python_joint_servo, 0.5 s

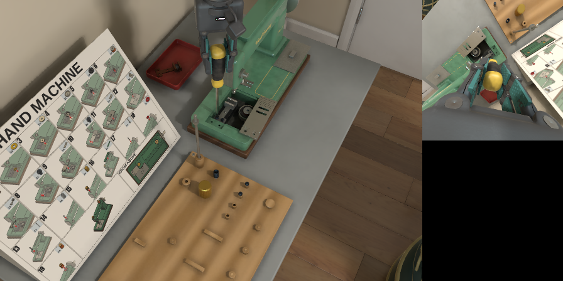R joints 113 14 68 66 117 85 -68, 903 7 227, 0 2 -100, 91 41 1, 27. Torso joints 527. Base. Camera 727 605 840, 17 -54 -82, -96 -29 -1
arm.servo_j([1.970, 0.253, 1.185, 1.153, 2.048, 1.477, -1.188])
arm.gripper.move(0.027)
torso.move(0.527)
base.move(0.000, 0.000, 0.000)

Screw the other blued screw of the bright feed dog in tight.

arm.servo_j([1.981, 0.237, 1.158, 1.143, 2.065, 1.475, -0.985])
arm.gripper.move(0.000)
